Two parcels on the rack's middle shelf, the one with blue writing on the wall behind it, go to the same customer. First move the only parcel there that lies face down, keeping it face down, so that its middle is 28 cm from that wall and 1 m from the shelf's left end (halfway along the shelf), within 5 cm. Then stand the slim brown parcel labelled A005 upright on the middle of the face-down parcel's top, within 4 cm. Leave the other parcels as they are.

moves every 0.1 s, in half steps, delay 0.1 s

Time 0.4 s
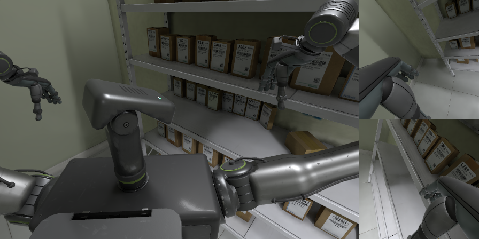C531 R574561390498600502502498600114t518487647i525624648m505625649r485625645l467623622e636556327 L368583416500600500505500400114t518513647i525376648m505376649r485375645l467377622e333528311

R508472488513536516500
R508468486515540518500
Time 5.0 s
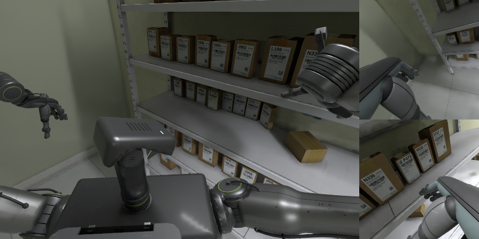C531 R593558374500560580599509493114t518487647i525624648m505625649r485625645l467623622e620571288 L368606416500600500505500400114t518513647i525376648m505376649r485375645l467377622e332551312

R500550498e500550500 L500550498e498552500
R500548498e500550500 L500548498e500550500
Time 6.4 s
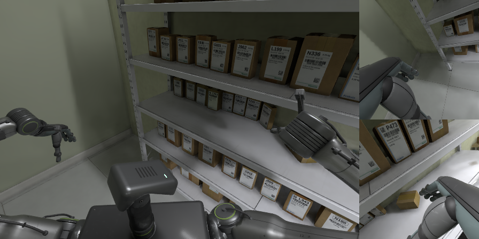C531 R593589374500560580599509493114t518487647i525624648m505625649r485625645l467623622e620602288 L368638415500600500505500400114t518513647i525376648m505376649r485375645l467377622e331582312

R500546498e497548496 L500546498e502548500
R500550498e500550500 L500548500e498550500
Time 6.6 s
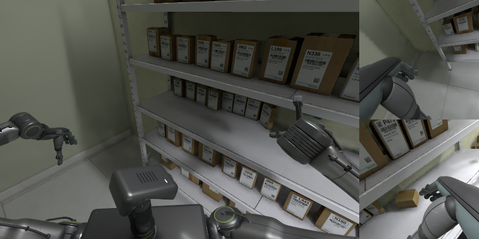C531 R594592374500560580599509493114t518487647i525624648m505625649r485625645l467623622e620605287 L368641415500600500505500400114t518513647i525376648m505376649r485375645l467377622e332584312

R500550498e500550500 L500550500e500550500
R500552500e500552502 L500552500e500552500
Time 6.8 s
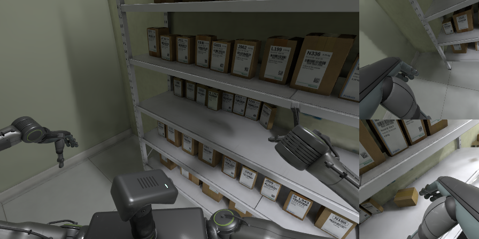C531 R593597373500560580599509493114t518487647i525624648m505625649r485625645l467623622e619609287 L368645415500600500505500400114t518513647i525376648m505376649r485375645l467377622e332588312

R500552500e500552500 L500550498e500552500
R500552498e500552500 L500550498e498554500
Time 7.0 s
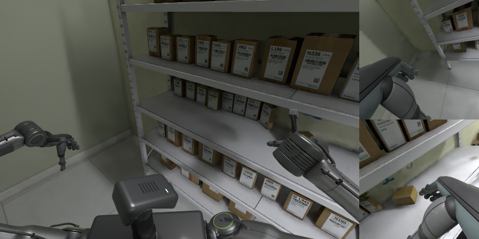C531 R593601374500560580599509493114t518487647i525624648m505625649r485625645l467623622e620613287 L368650416500600500505500400114t518513647i525376648m505376649r485375645l467377622e332593312

R500550498e500550500 L500550498e500552500
R500548498e498550498 L500550498e500550500
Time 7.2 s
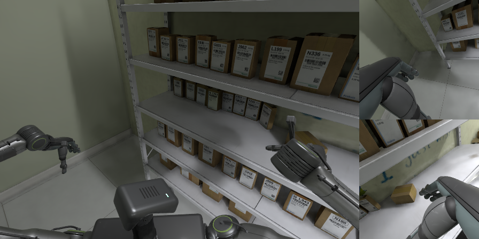C531 R593606374500560580599509493114t518487647i525624648m505625649r485625645l467623622e620618288 L368654415500600500505500400114t518513647i525376648m505376649r485375645l467377622e332598312

R502546498e498548498 L500548498e502548500
R502548498e498550498 L500548498e502550500
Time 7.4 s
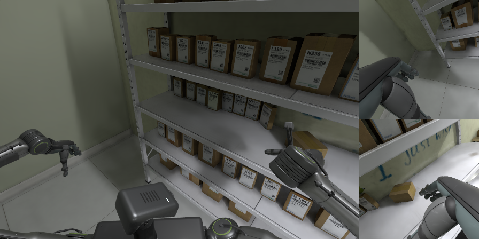C531 R593610374500560580599509493114t518487647i525624648m505625649r485625645l467623622e620622287 L368659415500600500505500400114t518513647i525376648m505376649r485375645l467377622e331602312

R500552498e500552500 L500550500e500552500
R500550500e498550498 L500550500e502552500
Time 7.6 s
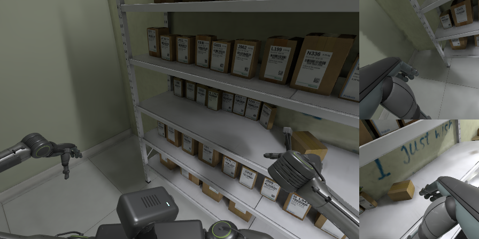C531 R594616374500560580599509493114t518487647i525624648m505625649r485625645l467623622e619629287 L368664415500600500505500400114t518513647i525376648m505376649r485375645l467377622e332609312

R500550500e498550498 L500550500e500552500
R500550498e500552500 L500550498e500552500
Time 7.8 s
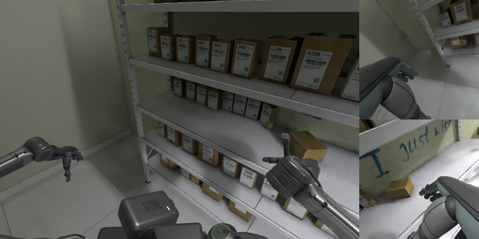C531 R594619374500560580599509493114t518487647i525624648m505625649r485625645l467623622e619631287 L368668416500600500505500400114t518513647i525376648m505376649r485375645l467377622e332611312

R500550498e500550500 L502548498e500550500
R500546498e495548497 L502544498e504546497
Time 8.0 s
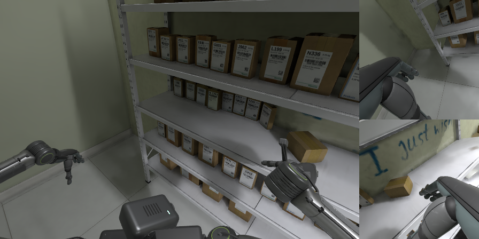C531 R593624374500560580599509493114t518487647i525624648m505625649r485625645l467623622e619636287 L368672415500600500505500400114t518513647i525376648m505376649r485375645l467377622e332616312

R500538498e488542488 L500536500e510542496
R500528498e488534490 L500528500e508534497
